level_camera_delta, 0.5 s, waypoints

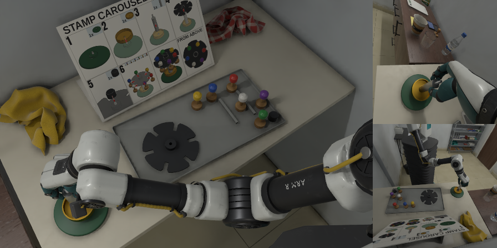R -257 758 271, 0 100 -2, -100 0 9, 18, tips 15 31 123, 24 64 125, 6 65 125, -10 41 58, -22 41 52. Base. Camera 885, 1 85 52, 100 -2 0

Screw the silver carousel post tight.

R499501500501632498485t502514496i499492498m500491497r499502499l500500499 B500500500
